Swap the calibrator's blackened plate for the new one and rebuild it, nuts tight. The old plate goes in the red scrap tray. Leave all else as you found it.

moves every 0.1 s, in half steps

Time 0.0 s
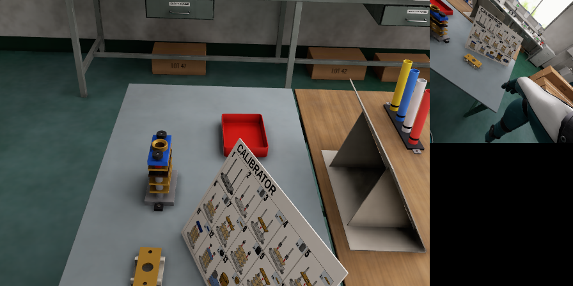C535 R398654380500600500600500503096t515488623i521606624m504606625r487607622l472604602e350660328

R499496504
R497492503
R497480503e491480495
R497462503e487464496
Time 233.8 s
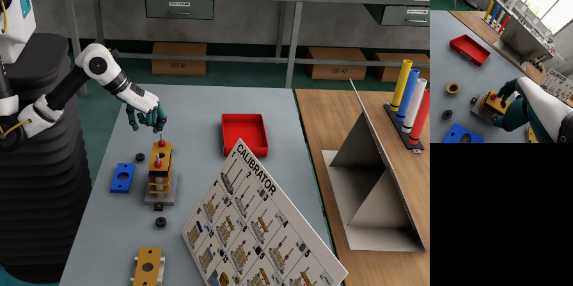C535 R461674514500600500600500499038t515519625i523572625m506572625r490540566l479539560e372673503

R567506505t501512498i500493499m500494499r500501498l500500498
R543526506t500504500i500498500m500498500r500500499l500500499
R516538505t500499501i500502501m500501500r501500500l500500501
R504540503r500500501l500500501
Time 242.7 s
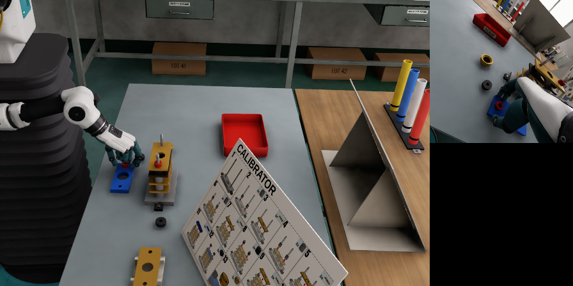C535 R439714524500600500600500499041t515518624i524576625m506572625r490541560l478540555e337678527

Rt500503501i500497501r500500502
Ri500495501r500500502
Rl500500501
Rt500501500r500500502
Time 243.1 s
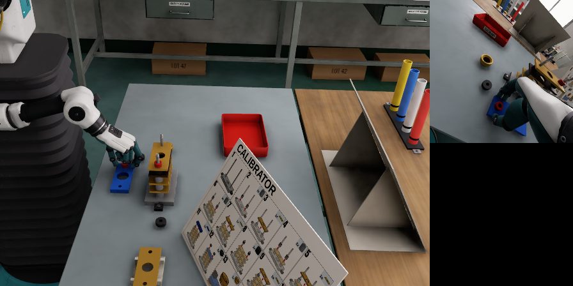C535 R439714524500600500600500499036t515521625i524573626m506572625r490541563l479540559e337678527

hold
R501496502r499500502
R501488502
R501474502r500500502
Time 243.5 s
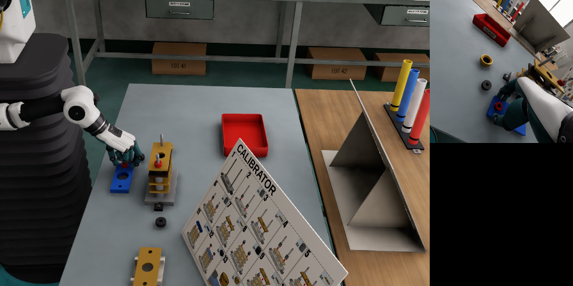C535 R439713524500600500600500499035t515522624i524572625m506572625r490541565l479540559e337678527

R503452501r500499501l500499501
R506434499
R515422490
R523416480
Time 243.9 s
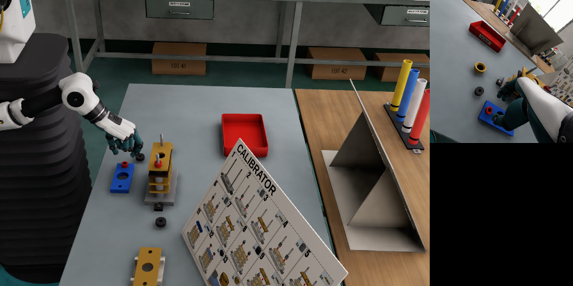C535 R441700523500600500600500499035t515522624i524572625m506572625r490540566l478539560e341679524

R535416467
R541420457
R546422453
R546426453
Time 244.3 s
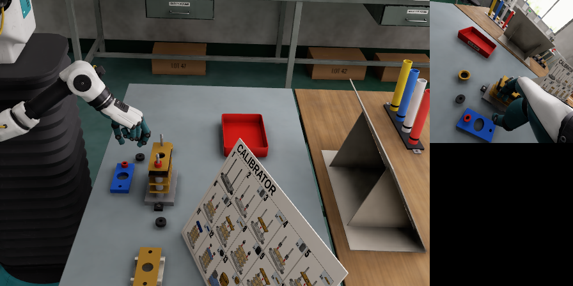C535 R449685514500600500600500499035t515522624i524572625m506572625r490540566l478539560e353675503

R546430453
R549438449
R555454444
R561472439
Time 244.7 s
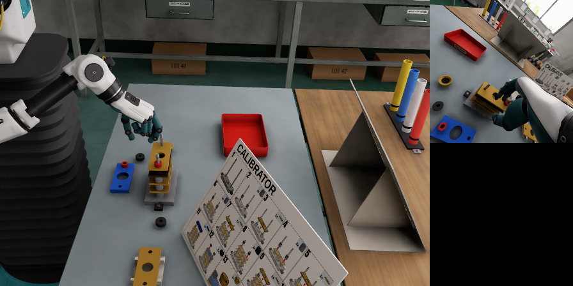C535 R458675503500600500600500499035t515522624i524572625m506572625r490540566l478539560e364659478

R561488439
R556498446
R541512462
R524528477
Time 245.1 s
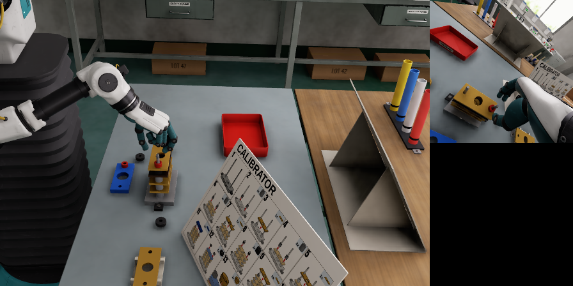C535 R468676493499600501600501499035t515522624i524572625m506572625r490540566l478539560e370652473

R509538491
R502540499
R499534503
R499528503
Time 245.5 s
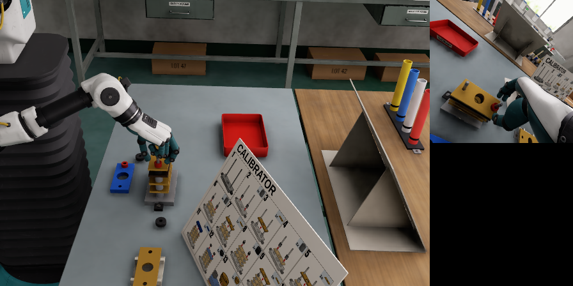C535 R469684492500600500600500499035t515522624i524572625m506572625r490540566l478539560e369657477

R499522503
R499518503
R499510503
hold
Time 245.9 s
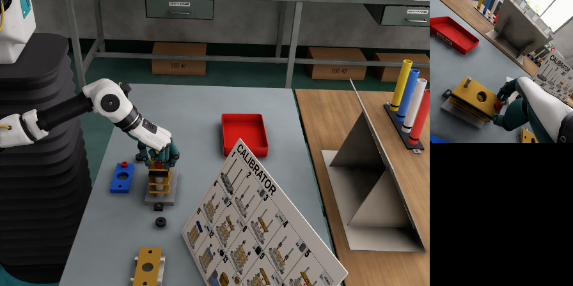C535 R469687492500600500600500499035t515522624i524572625m506572625r490540566l478539560e368659479

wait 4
R499496503
hold
hold
hold
Rt500505500i500495500m500496501
hold
R499498503t500505500i500495500m500495500
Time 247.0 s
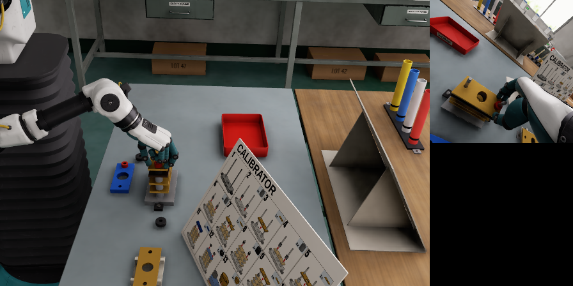C535 R469687492500600500600500499029t515525624i524568626m506569626r490540566l478539560e368659479

Rt500505500i500494500m500494500
Rt500504500i500495500m500494500
Rt500505500i500494500m500495500
Rt500505500i500494500m500494500
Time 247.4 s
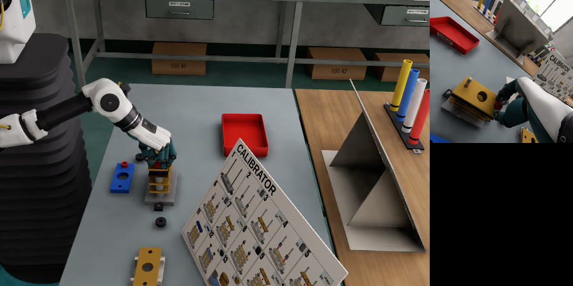C535 R468687492500600500600500499017t515530625i524562626m506562626r490540566l478539560e367659479

Rt500505500i500494500m500494500
Rt500501500i500499500m500497500
Rt500505498i499497498m500498498l501500499
Rt501510497i499495498m500497498r500501498l501501498
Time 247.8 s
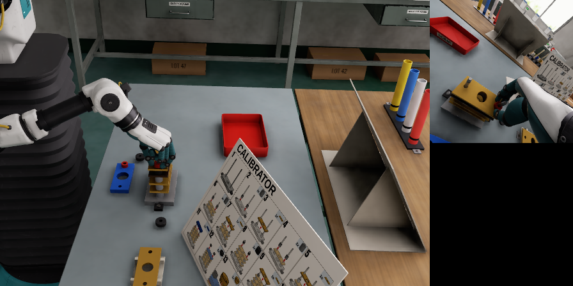C535 R469687492500600500600500499013t515531625i524560626m506560626r490540566l479539560e368659479

R499498503t501513496i499493498m500495497r500500497l501500497
R499490503r500500497l501500497
R499484503r500500497l501500497
R500478500m500494498r500500497
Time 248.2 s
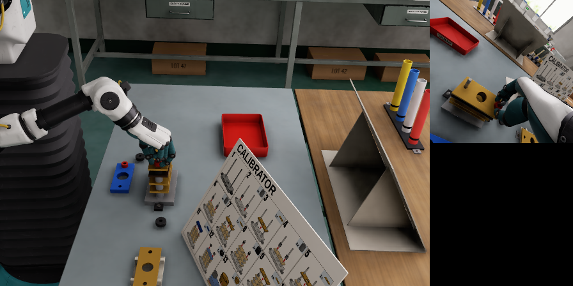C535 R468685492500600500600500499012t515533624i525560626m506560625r490540562l479539556e368659479

R501476502r500500497l500500498
R501474502r500501497l500500498
R501474502
R500476500r500501497l500501498
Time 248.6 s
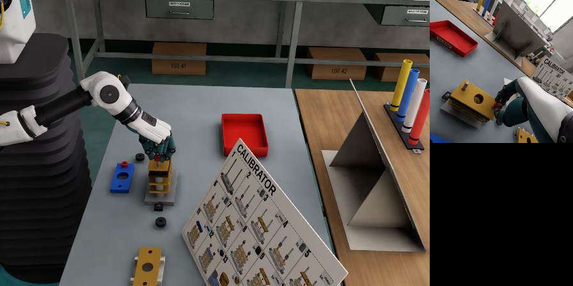C535 R469681492500600500600500499012t515533624i525559626m506560626r490541559l479539554e369656476

R499476503
R499474503
R499474503r500501499l500501499
R499474503
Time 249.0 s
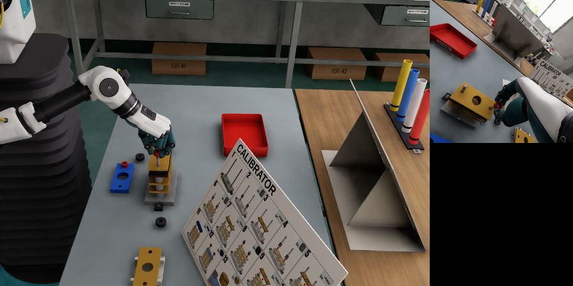C535 R469677492500600500600500499012t515533624i525559626m506560626r490541557l478541552e369653474

R499476503
R499484503t502511497r499501499l500501499
hold
hold
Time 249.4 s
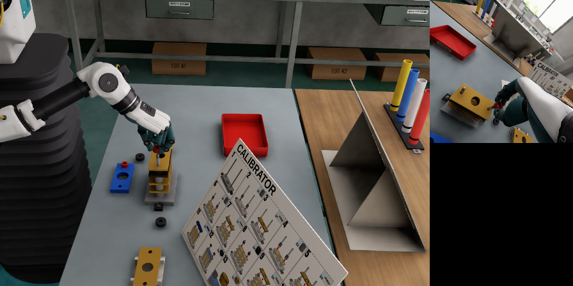C535 R468675492500600500600500499012t515532624i525559626m506560626r490542556l478542551e370651472

hold
R492498511
R482500518
R468502529
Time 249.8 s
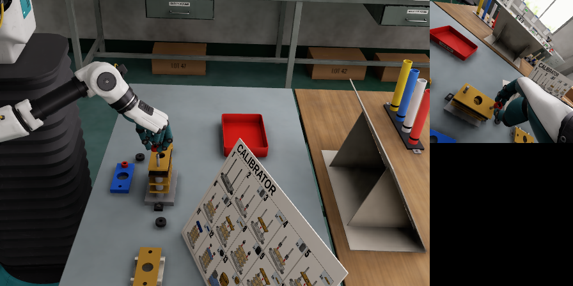C535 R466675494500600500600500499012t515532624i525559626m506560626r489542556l478542551e369651471

R454508538
R441518547
R434530546
R435546532
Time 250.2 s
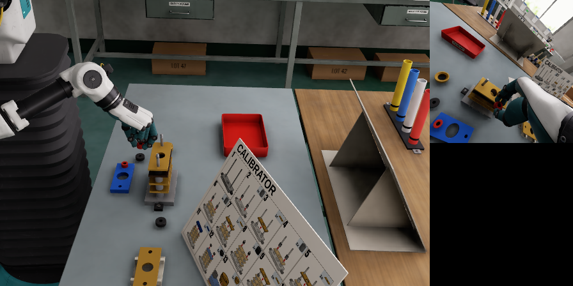C535 R455679502500600500600500499012t515532624i525559626m506560626r489542556l478542551e360652471

R443562515
R448574503
R451580500
R454580498
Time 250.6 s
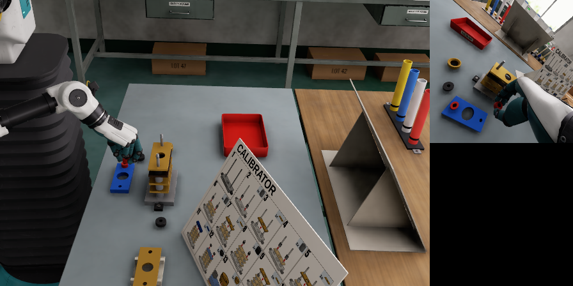C535 R444694502500600500600500499012t515532624i525559626m506560626r489542556l478542551e347652472

R458578496
R470574499
R485566501
R496550502
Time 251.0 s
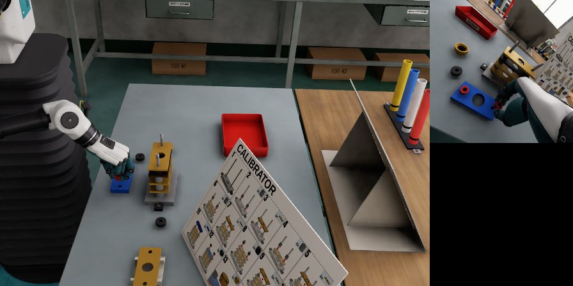C535 R439708501500600500600500499012t515532624i525559626m506560626r489542556l478542551e337659481

R501534502
R503520501
R501514502
R501510502
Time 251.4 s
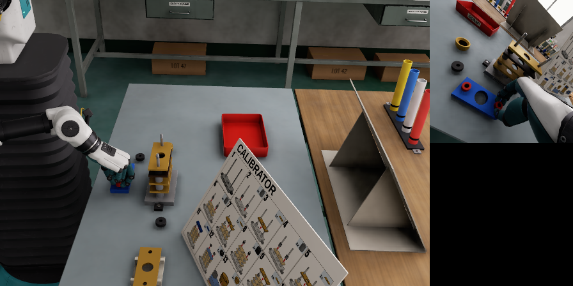C535 R439713501500600500600500499012t515532624i525559626m506560626r489542556l478542551e336662486

R499508503
hold
hold
R501500502
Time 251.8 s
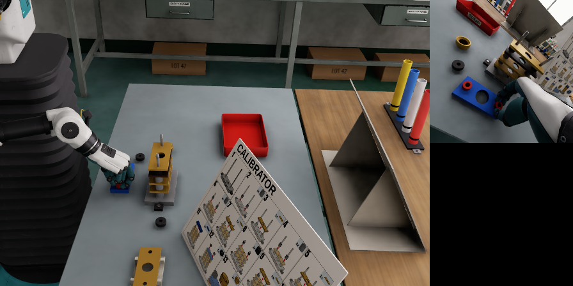C535 R439714501500600500600500499012t515532624i525559626m506560626r489542556l478542551e336663487

hold
hold
Rt501506499i499497499m500497499
Rt500501500i500501500m500499500
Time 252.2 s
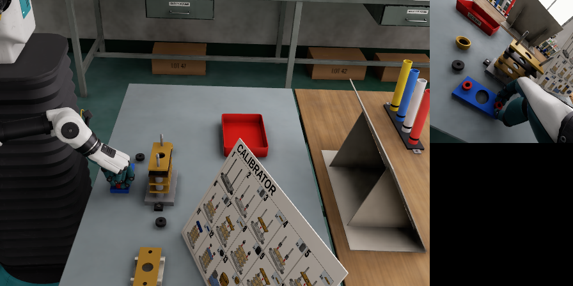C535 R439714501500600500600500499012t515532625i524559626m506560626r489542556l478542551e336663487

Rt500498500i500502500m500502500
Rt500496500i500504500m500504500
Rt500490500i500512500m500512500r500499502l500499501
Rt500487499i500515499m500514499r501497503l501497503
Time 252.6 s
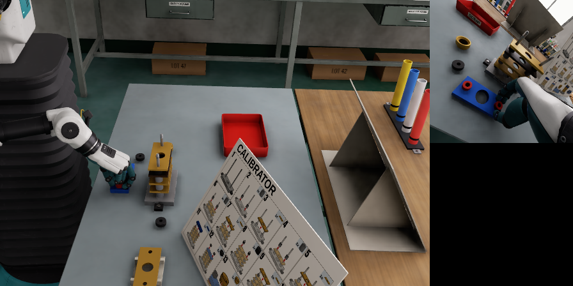C535 R439714501500600500600500499026t515526625i524567626m506567626r490542557l478541551e336663487

Rt500487499i499514499r500498506l500499504
Rt500496500i499509499m500507499r500499504l501499503
Rt500502500m500500501r500500503l500501504
Ri500497501m500498501r500500502l501499504
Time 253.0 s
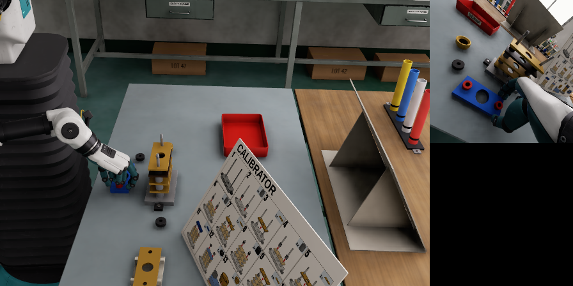C535 R439714501500600500600500499042t515520624i524578625m506575625r490540562l478540556e335663487

Rt500503500i500494501m500497501r500500502l501499504
Rm500497500r500500502
Rm500497500r500500502
Rr500500502
Ri500499500m500499500
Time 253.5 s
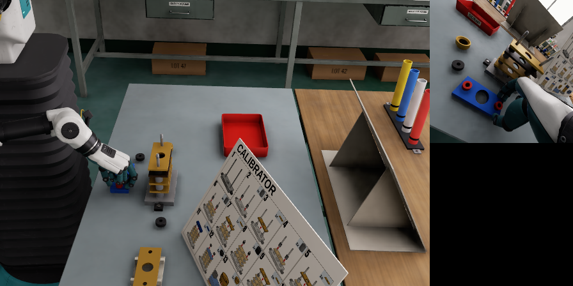C535 R439714501500600500600500499036t515521624i524573626m506571625r490540566l479539559e336663487

Rm500501500
Ri500498500
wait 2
R502488504
R502472504i500499499
R502448504
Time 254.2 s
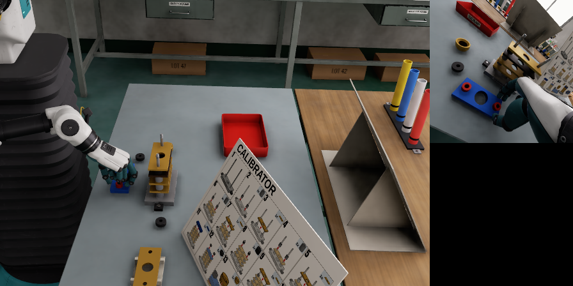C535 R439712501500600500600500499035t515521624i524571625m506572625r490540566l479539559e336662486

R502434504i500501500
R504448503
hold
R502496504
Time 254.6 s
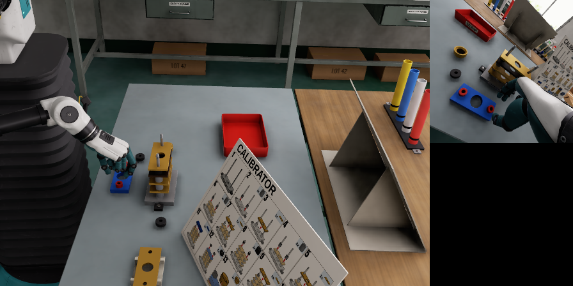C535 R439703501500600500600500499035t515521624i524572625m506572625r490540566l479539559e338655477

hold
hold
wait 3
R504498503
hold
